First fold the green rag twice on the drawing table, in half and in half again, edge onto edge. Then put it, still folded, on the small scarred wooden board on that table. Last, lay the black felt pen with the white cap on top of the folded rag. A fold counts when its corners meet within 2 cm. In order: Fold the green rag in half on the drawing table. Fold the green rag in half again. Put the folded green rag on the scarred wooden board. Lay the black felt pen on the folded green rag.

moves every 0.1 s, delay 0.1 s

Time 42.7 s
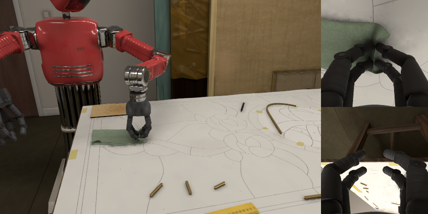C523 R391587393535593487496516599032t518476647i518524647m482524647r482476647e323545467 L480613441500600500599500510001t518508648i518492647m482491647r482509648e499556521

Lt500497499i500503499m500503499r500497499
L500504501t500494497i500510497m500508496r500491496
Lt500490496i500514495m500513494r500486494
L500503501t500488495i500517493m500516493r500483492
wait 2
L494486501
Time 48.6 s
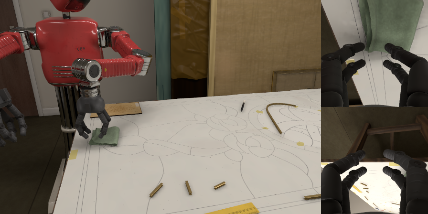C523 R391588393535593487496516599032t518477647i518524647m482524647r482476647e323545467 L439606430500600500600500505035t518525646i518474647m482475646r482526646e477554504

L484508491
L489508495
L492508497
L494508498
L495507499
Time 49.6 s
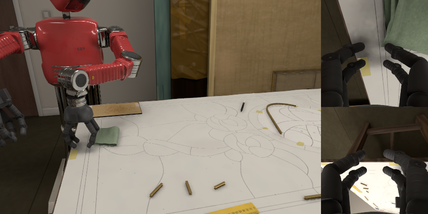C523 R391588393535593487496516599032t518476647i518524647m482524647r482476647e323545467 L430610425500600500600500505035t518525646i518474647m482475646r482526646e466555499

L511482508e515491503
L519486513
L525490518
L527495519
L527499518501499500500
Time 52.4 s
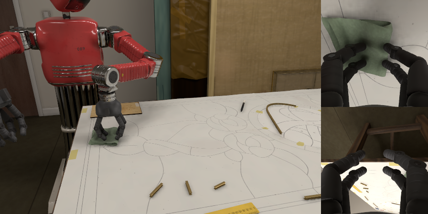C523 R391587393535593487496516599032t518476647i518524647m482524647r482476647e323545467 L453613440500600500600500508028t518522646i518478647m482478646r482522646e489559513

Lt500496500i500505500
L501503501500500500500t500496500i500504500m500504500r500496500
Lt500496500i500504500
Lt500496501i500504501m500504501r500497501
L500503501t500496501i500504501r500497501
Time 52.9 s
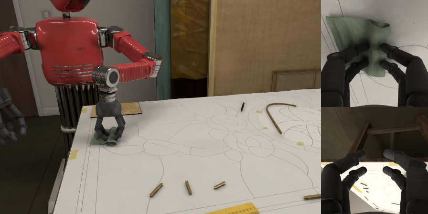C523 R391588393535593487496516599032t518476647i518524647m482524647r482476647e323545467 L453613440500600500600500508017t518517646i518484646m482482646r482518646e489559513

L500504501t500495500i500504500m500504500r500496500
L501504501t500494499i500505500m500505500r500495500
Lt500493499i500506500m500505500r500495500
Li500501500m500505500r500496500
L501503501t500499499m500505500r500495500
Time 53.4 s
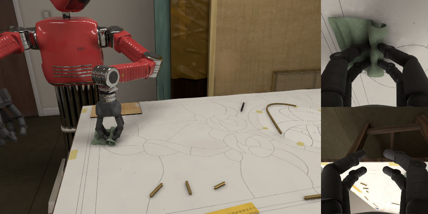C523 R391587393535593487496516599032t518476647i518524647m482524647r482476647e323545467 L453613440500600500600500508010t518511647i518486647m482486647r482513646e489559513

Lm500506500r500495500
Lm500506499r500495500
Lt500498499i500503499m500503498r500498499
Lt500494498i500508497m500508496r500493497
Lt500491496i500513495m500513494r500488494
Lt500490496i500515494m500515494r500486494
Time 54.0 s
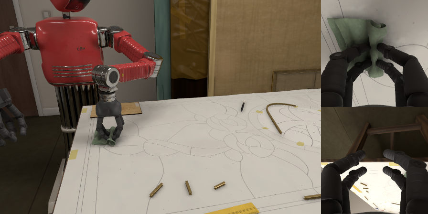C523 R391588393535593487496516599032t518476647i518524647m482524647r482476647e323545467 L453613440500600500600500508006t518510646i518488646m482490646r482509646e489559513

Lr500488495
hold
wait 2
L498487501
L496475501
L494463500
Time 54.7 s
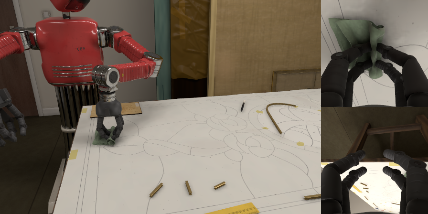C523 R391588393535593487496516599032t518476647i518524647m482524647r482476647e323545467 L453610440500600500600500508003t518508646i518490645m482491646r482509646e489557513

L493457501
L492452502500500501500
L491454506500500502500e503475497
L488464521499499505500e514479506
L485475537499498508500e526487519
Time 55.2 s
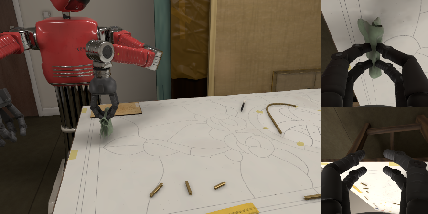C523 R391588393535593487496516599032t518476647i518524647m482524647r482476647e323545467 L449589441498600500600502508003t518508646i518490645m482491646r482509646e489548510

L483487550499497511500e532496528
L481493556499497513500e532505533
L480497559499497513500e530511536
L480497559499497514500e527512537
L480497558499497514500
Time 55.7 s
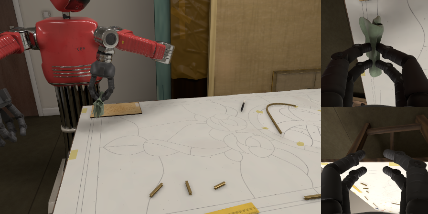C523 R391587393535593487496516599032t518476647i518524647m482524647r482476647e323545467 L439582466480598496597520513003t518508646i518490646m482491646r482509646e505547525

L479497559499497514500
L480497559499497514500
L482499557499497513500
L488506548500498511500
L497515536500499508500
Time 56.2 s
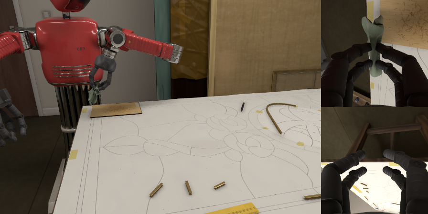C523 R391588393535593487496516599032t518476647i518524647m482524647r482476647e323545467 L428581497458590491589543517003t518508646i518490646m482491646r482509646e517551547

R500499500 L508524523500499505500
L516528512
L519527506
L520526504
L521523505
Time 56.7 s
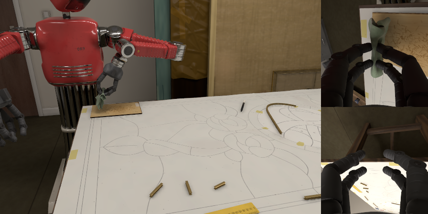C523 R391588393535593487496516599032t518476647i518524647m482524647r482476647e323545467 L432593508451587490585550518003t518508646i518490646m482491646r482509646e522551567

L521519506500500499500
L520516505501500494500
L517514504503500487500
L516512504504500480500
L515509504505500475500
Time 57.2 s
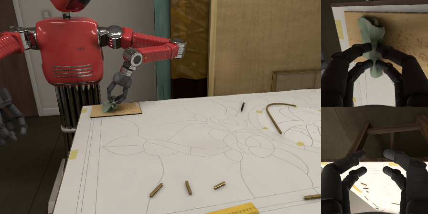C523 R391587393535593487496516599032t518476647i518524647m482524647r482476647e323545467 L444605510463593493590538519003t518508646i518490646m482491646r482509646e523551572

L515506503505500475500
L514504503504500478500e492509468
L509505502503500485500e494505478
L503506501502500492500
L500504501
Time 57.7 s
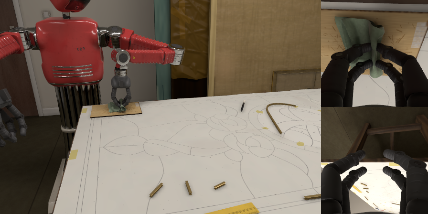C523 R391587393535593487496516599032t518476647i518524647m482524647r482476647e323545467 L452610511498600500598502521003t518508646i518490646m482491646r482509646e519556558

L499501501
hold
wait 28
Lt500493497i500510496m500511495r500489495
Lt500501499i500502498m500502498r500498498
Lt500512500i500490500m500490500r500510500
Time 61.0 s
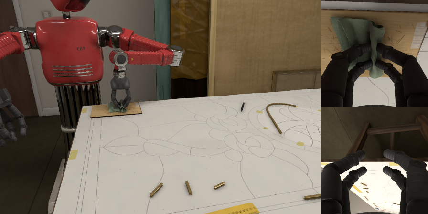C523 R391588393535593487496516599032t518476647i518524647m482524647r482476647e323545467 L452611512500600501598500521003t518508646i518490646m482491646r482509646e519556558

Lt500516501i500485501m500484501r500516501
Lt500515501i500485502m500484501r500516501
Lt500507501i500492501m500491501r500509501
Lt500502500
Lm500499500
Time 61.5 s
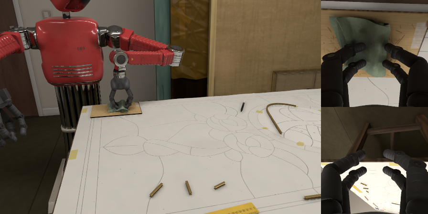C523 R391588393535593487496516599032t518476647i518524647m482524647r482476647e323545467 L452611512500600501598500521034t518525647i518475646m482475647r482525646e519556558

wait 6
L500499501
hold
hold
hold
L500495501
L500487501
L502479500499500500500
L508475499498500499500
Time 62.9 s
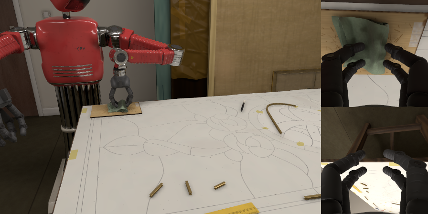C523 R391588393535593487496516599032t518476647i518524647m482524647r482476647e323545467 L452607512500600500598500521035t518525647i518475647m482474647r482526647e519556558

L518476498495500497500
L532482496492500494500
L544486494489500492500
L548487494488500492500
L548488494488500491500
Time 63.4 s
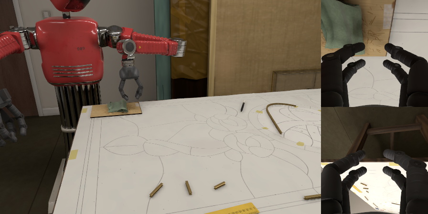C523 R391588393535593487496516599032t518476647i518524647m482524647r482476647e323545467 L471597508510598484597493521035t518525647i518475647m482474647r482526647e524544574

L542489494489500492500
L534491495491500494500
L525493497493500495500
L517495498495500497500
L508497499
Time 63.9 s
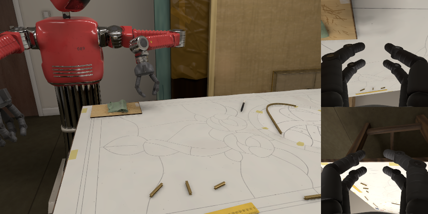C523 R391588393535593487496516599032t518476647i518524647m482524647r482476647e323545467 L488593506520593470596486523035t518525647i518475647m482474647r482526647e525536588

hold
L500499501
hold
Lt500501500i500498500m500499500r500501500
Lt500511503i500489503m500489503r500511503
Lt500528504i500472504m500472504r500528504
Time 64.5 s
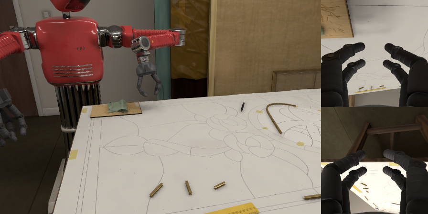C523 R391588393535593487496516599032t518476647i518524647m482524647r482476647e323545467 L489593505521593470596486523037t518526647i518474647m482474647r482526647e524535590

Lt500541501i500462501m500464501r500536501
Lt500534497i500463497m500464497r500536497
Lm500476496r500524496
Lt500510497
hold
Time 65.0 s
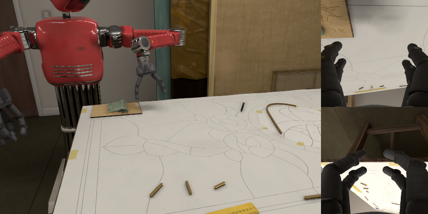C523 R391588393535593487496516599032t518476647i518524647m482524647r482476647e323545467 L489593505521593470596486523126t518571647i518428647m482428648r482572648e524535590

hold
Lt501500500
L505499501500497499500t500490501i500503500m500503500r500497500
L514500503499493499500t500487501i500507500m500507500r500493500
L526501505498489498500t500488500i500510500m500510500r500490500
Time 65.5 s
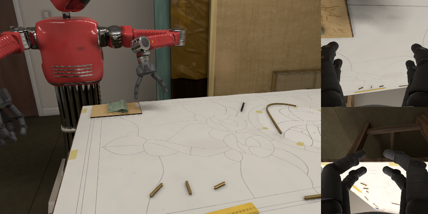C523 R391588393535593487496516599032t518476647i518524647m482524647r482476647e323545467 L491593505522593470596485526125t518569647i518428647m482428647r482572647e524535591

L536502506497485498500t500492499i500510499m500510499r500490499
L545503507497480498500t500495499i500510499m500510499r500490499
L552503507497477497500t500496499i500510499m500510499r500490499
L557503508496475496500t500495500i500510500m500510500r500490500
L559503509496475496500t500494500i500511500m500510500r500490500e498497510
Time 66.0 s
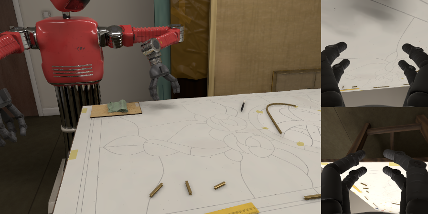C523 R391588393535593487496516599032t518476647i518524647m482524647r482476647e323545467 L511595508534591475583484554098t518558646i518443646m482443647r482557647e523530598

L558504509496475497500t500493500i500511498m500511498r500489498
L557504507496475497500t500492500i500511494m500511494r500489494
L559504508496474496500t500492500i500511489m500511489r500489489
L558503508496475496500t500492497i500510487m500511487r500490487
L558504508496475496500t500492493i500510490m500510490r500490490
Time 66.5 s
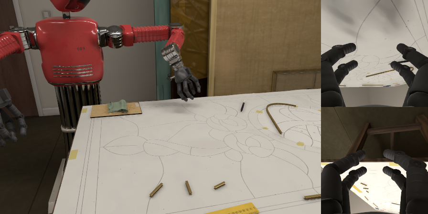C523 R391588393535593487496516599032t518477647i518524647m482524647r482476647e323545467 L547598514550586490543486589066t518545646i518463638m482463638r482537638e523530599

L558504507496475496500t500492490i500510495m500510495r500490495
L558504507496475496500t500491487i500509498m500509498r500490498
L558503507496475496500t500491491i500505499m500506499r500494499
L556503507496476496500t500492495i500504500m500504500r500496500
L555503507496477496500t500493499i500502500
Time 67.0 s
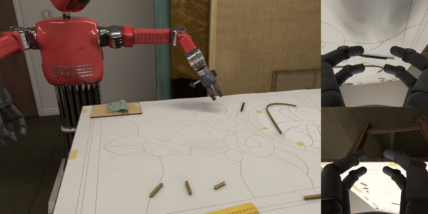C523 R391588393535593487496516599032t518476647i518524647m482524647r482476647e323545467 L580601519555583510496491600039t518530631i518476630m482476631r482524631e524537589

L553503506496478497500t500494500m500501500r500499500
L546502504497481497500t500506502i500501499m500502499r500498499
L540502504498483497500t500497500i500501500m500500499r500500499
L532501503498486497500i500500501m500499500e495508465
L524500502498490498500i500500501m500499501r500501501e495503469
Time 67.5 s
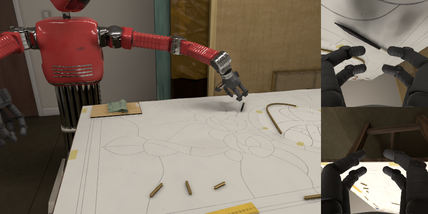C523 R391588393535593486496516599032t518476647i518524647m482524647r482476647e323545467 L604603522552581525461497592035t518528632i518478630m482478630r482522630e524546573

L519498502498493498500e496505472
L514500502499494498500
L507500501
hold
hold
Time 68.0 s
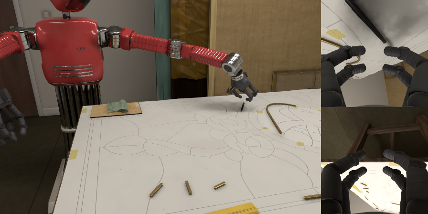C523 R391588393535593487496516599032t518476647i518524647m482524647r482476647e323545467 L613604523551581530449500586029t518522631i518478631m482477631r482523631e522548560

hold
L500508501500500501500
L501516503
L501517503
L500514502
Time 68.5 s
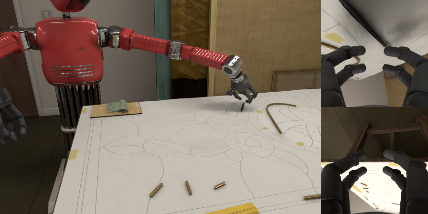C523 R391588393535593487496516599032t518476647i518524647m482524647r482476647e323545467 L613607524550581530449500586029t518522631i518478631m482477631r482523631e521549558

L500512502
L500511501
L500506501
L499501500
hold
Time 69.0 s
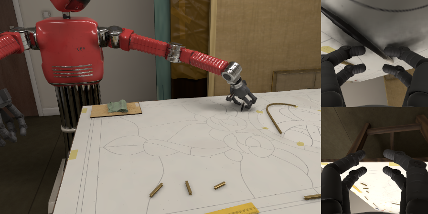C523 R391588393535593487496516599032t518476647i518524647m482524647r482476647e323545467 L613614524550581530449500586029t518522631i518478631m482477631r482523631e520552557

hold
L500499501t500499500i500502500m500502500r500498500
Lt500496500i500505500m500505500r500494500
Lt500496500i500505500m500505500
Lt500496500i500505500m500505500r500494500
Lt500497500i500505500m500505500r500494500
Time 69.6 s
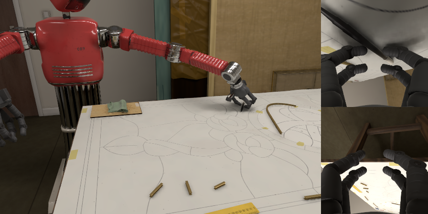C523 R391588393535593487496516599032t518477647i518524647m482524647r482476647e323545467 L613614524550581530449500586022t518519631i518481631m482481631r482519631e520552557

Lt500497500i500505500m500505500r500494500
Lt500497500i500505500m500505500r500494500
Lt500496500i500505500m500506500r500494500
Lt500496500i500505500m500506500r500494500
L500500501t500496500i500505500m500506500r500494500
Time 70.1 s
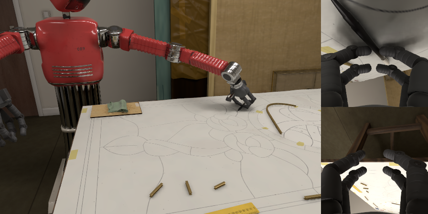C523 R391588393535593487496516599032t518476647i518524647m482524647r482476647e323545467 L613614524550581530449500586011t518514631i518488631m482488631r482510631e520552557

Lt500501499i500500499m500506499r500496499
Lt500499498i500503498m500502498r500498498
Lt500497497i500506496m500504496r500495496
Lt500496499
Li500505498m500504498
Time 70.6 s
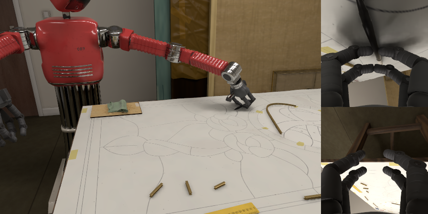C523 R391588393535593487496516599032t518476647i518524647m482524647r482476647e323545467 L613614524550581530449500586006t518513630i518491630m482493630r482505630e520552557

hold
L500500500
hold
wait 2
L498493501
L496487501
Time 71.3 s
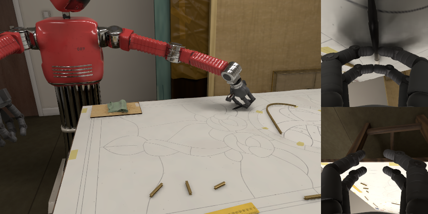C523 R391588393535593487496516599032t518476647i518524647m482524647r482476647e323545467 L613614524550581530449500586005t518512630i518491630m482493630r482505630e520552556

L491484501t500496498m500505498r500495498
L485484500i500504499m500504498r500496498
L477483499t500497499i500503500m500503499r500497499
L469482499
L465481499500499500500
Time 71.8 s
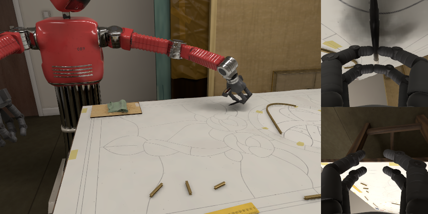C523 R391588393535593487496516599032t518476647i518524647m482524647r482476647e323545467 L605606524551581530449500586005t518511631i518491631m482493630r482505630e524547571

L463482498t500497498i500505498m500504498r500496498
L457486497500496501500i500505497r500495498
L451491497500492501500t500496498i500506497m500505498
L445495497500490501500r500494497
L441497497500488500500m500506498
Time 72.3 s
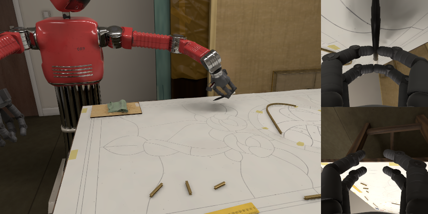C523 R391588393535593487496516599032t518477647i518524647m482524647r482476647e323545467 L584600522549581533444500583004t518511631i518491631m482493630r482505631e525543579

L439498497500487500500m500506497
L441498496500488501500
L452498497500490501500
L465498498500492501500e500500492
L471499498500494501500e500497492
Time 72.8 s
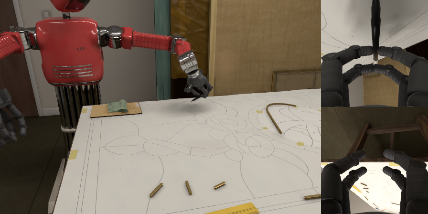C523 R391588393535593487496516599032t518476647i518524647m482524647r482476647e323545467 L553599520542581542429501570004t518511631i518491631m482493631r482505631e524545578

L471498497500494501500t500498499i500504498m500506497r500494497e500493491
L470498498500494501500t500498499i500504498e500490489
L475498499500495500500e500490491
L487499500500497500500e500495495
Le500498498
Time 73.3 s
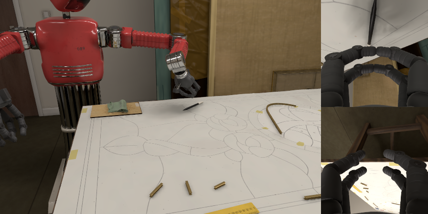C523 R391588393535593487496516599032t518476647i518524647m482524647r482476647e323545467 L538598519537581546422500562000t518509629i518496629m482493631r482505631e524541573

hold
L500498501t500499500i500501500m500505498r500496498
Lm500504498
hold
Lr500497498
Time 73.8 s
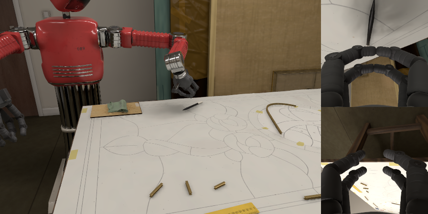C523 R391588393535593487496516599032t518476647i518524647m482524647r482476647e323545467 L537599519536581546421500561000t518509630i518496630m482493631r482505631e524540573

hold
hold
L502503502496501504500t500501500i500499500m500500499r500500499
L504508503490503509500t500506500i500492500m500492499r500508499
L506511504486505512500t500510502i500486501m500486500r500514500
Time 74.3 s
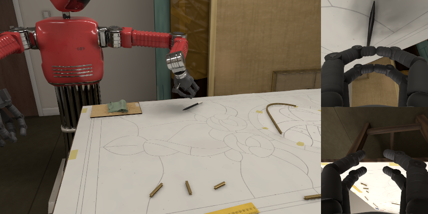C523 R391588393535593487496516599032t518476647i518524647m482524647r482476647e323545467 L538601519532586540422499563002t518511630i518493630m482492630r482507631e525539577

L506512504485505513500t500509501i500487500m500487500r500514500
L506513504485505514500i500491500
L507513503485505514500i500496500m500497500r500504500
L507513504486505513500r500501500
L506512504487505512500
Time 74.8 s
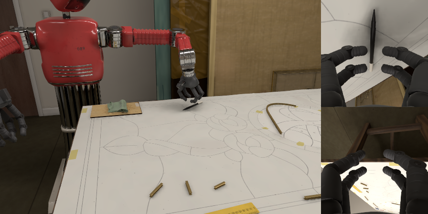C523 R391588393535593487496516599032t518476647i518524647m482524647r482476647e323545467 L541608520513598515428499570024t518520631i518481630m482479630r482521631e524536590

L504511503489504510500m500501500r500499500
L503510502492502507500
L502508501496501504500
L501508501498501501500
L500508501
